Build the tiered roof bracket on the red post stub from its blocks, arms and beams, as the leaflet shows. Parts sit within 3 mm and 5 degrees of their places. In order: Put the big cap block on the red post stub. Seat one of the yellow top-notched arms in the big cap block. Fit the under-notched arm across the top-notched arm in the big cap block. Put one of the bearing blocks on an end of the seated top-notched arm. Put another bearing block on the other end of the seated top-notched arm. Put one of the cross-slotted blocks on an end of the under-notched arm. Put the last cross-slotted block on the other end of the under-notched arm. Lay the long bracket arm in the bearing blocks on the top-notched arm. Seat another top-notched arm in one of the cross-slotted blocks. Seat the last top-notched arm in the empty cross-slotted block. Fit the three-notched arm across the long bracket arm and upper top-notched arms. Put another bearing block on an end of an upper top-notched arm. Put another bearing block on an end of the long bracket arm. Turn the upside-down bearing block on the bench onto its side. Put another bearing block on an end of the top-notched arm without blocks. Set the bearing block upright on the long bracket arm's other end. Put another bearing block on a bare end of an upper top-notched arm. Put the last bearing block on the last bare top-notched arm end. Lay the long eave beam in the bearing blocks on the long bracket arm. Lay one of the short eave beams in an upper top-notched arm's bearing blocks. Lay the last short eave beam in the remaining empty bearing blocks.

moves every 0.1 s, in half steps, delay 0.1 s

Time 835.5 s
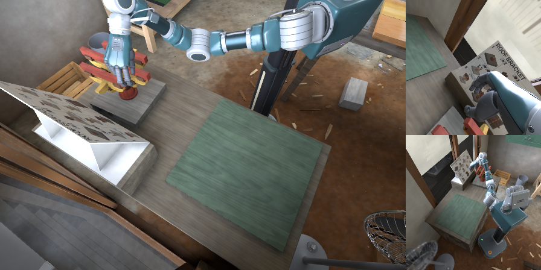C562 R440637370495600501490500400036t515521624i523572625m506573625r490540566l479539560e497642424

R552506385498480499500e485482460
R550508384498480499500e487484450
R549512386498480499500
R548512384498480499500
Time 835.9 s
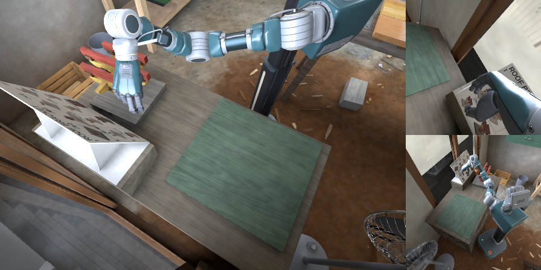C562 R451639345495600500505500400036t515521624i523572625m506573625r490540566l478539560e495640416

R545512393498480499500
R542510407498482499500
R530510439498488499500
R518510470
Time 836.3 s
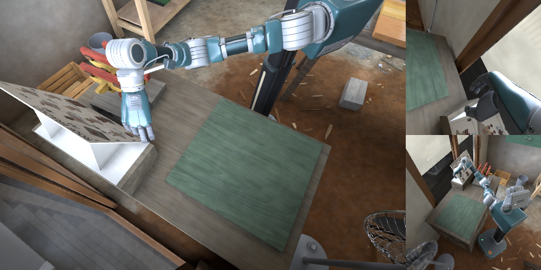C562 R459642324495600500518501402036t515521624i523572625m506573625r490540566l478539560e494637406

R507508494
R504502501
hold
hold
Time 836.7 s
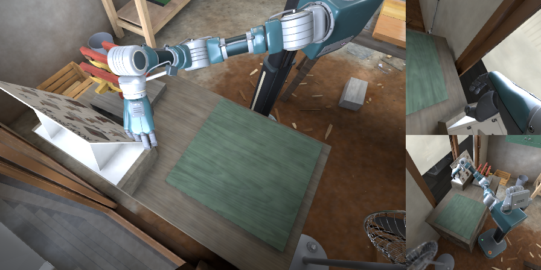C562 R459642323495600499518500402036t515521624i523572625m506573625r490540566l478539560e494638406

hold
hold
hold
hold
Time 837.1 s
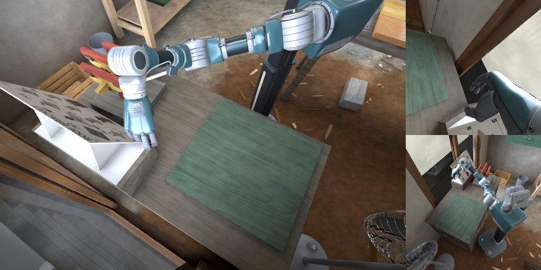C562 R459642323495600499518500402036t515521624i523572625m506573625r490540566l478539560e494638406

hold
hold
hold
hold
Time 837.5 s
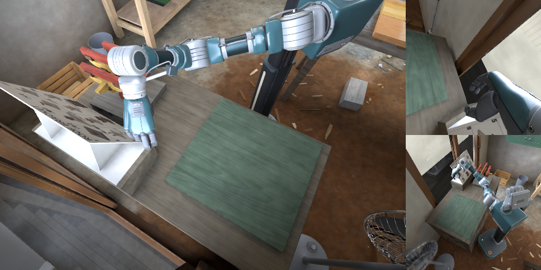C562 R459642323495600499518500402036t515521624i523572625m506573625r490540566l478539560e494638406

done
